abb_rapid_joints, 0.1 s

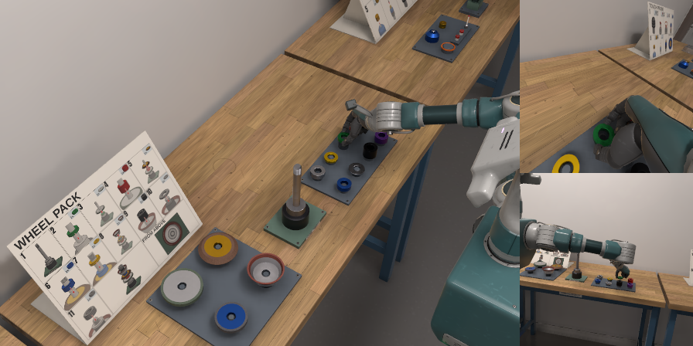R joints 64 76 -83 92 -140 46 -73, 590 -465 44, 37 23 -90, 52 -85 0, 21, tips 15 21 124, 15 71 125, 6 44 70, -10 40 62, -21 40 56. Torso joints 748. Base. Camera 32 709 1244, 41 -55 -73, -81 -58 -2
MoveAbsJ [64.3,75.9,-83.4,91.6,-139.9,46.3,-72.7], vmax, fine, tool0;
g_MoveTo 20.8;
Set_thumb [15.1,21.5,124.1];
Set_index [15.3,70.8,125.2];
Set_middle [6.3,43.7,69.5];
Set_ring [-9.8,40.3,61.8];
Set_little [-20.9,40.0,55.8];
Set_torso [747.9];
Set_base [0.0,0.0,0.0];

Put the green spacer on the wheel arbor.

MoveAbsJ [67.2,77.1,-81.3,97.5,-138.2,53.0,-73.4], vmax, fine, tool0;
g_MoveTo 5.8;
Set_thumb [16.2,36.0,121.2];
Set_index [16.6,57.0,122.2];
Set_middle [6.3,43.7,66.5];
Set_ring [-9.8,40.3,58.8];
Set_little [-20.9,40.0,53.8];
Set_base [0.0,-0.1,0.0];
